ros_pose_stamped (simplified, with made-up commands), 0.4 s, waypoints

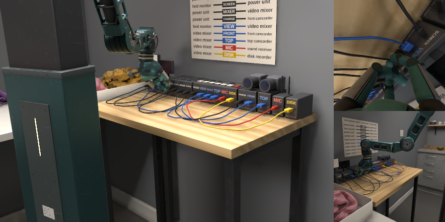R 537 111 36, 55 -13 -83, 80 -19 56, 17, tips 0 29 103, 9 5 153, -9 5 153. Base. Camera -725 -785 355, 79 55 -26, 56 -83 -5
pose: {position: {x: 0.5368, y: 0.1114, z: 0.0364}, orientation: {x: 0.750, y: 0.592, z: 0.181, w: 0.232}}
gripper: {position: 0.0165}
thumb: {thumb_x: 0.0000, thumb_y: 0.0286, thumb_z: 0.1031}
index: {index_x: 0.0090, index_y: 0.0052, index_z: 0.1527}
middle: {middle_x: -0.0093, middle_y: 0.0054, middle_z: 0.1528}
base: {forward: 0.0000, left: 0.0000, turn_left: 0.000}

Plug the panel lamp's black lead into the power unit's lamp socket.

pose: {position: {x: 0.5470, y: 0.1092, z: 0.0394}, orientation: {x: 0.750, y: 0.590, z: 0.185, w: 0.235}}
gripper: {position: 0.0154}
thumb: {thumb_x: 0.0000, thumb_y: 0.0286, thumb_z: 0.1039}
index: {index_x: 0.0091, index_y: 0.0052, index_z: 0.1533}
middle: {middle_x: -0.0079, middle_y: 0.0052, middle_z: 0.1525}
